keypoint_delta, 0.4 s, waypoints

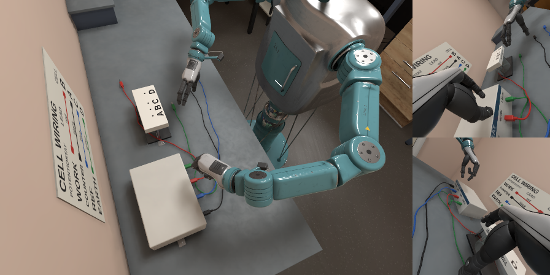R -29 707 597, -13 94 -32, -36 -34 -87, 96, tips 15 -12 123, 21 106 124, 4 106 125. L 26 670 265, -28 95 16, 78 32 -55, 13, tips 15 -27 125, 15 -66 125, 7 -44 74. Base. Camera 1711, 5 87 50, 100 -6 0

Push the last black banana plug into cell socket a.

R500500500t500500500 L502500492495498509501500502t500500500i500500500m500500500 B500500500
